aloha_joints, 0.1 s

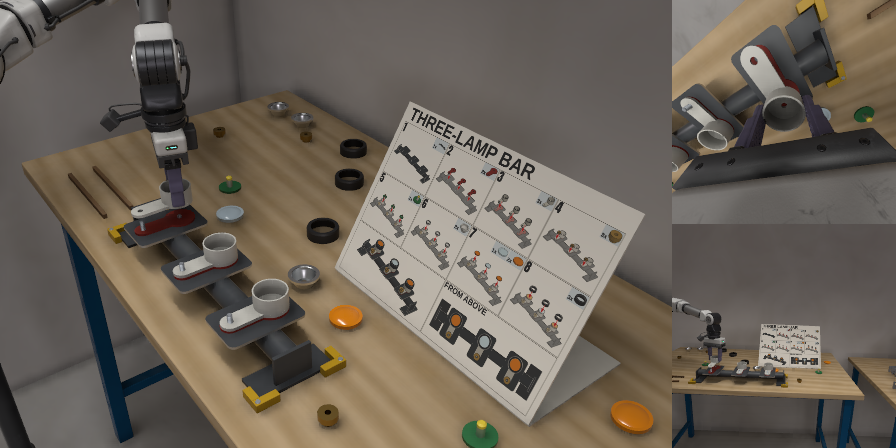R joints -18 105 92 134 80 78 84, 466 -264 112, 0 0 -100, 31 95 0, 51. Torso joints 682. Base. Camera 67 -1261 711, 50 68 -54, 80 -60 -1
[-0.311, 1.837, 1.612, 2.333, 1.400, 1.355, 1.458, 0.46, 0.682, 0.000, 0.000, 0.000]

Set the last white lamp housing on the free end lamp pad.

[-0.305, 1.840, 1.637, 2.334, 1.415, 1.336, 1.464, 0.38, 0.682, 0.000, 0.000, 0.000]
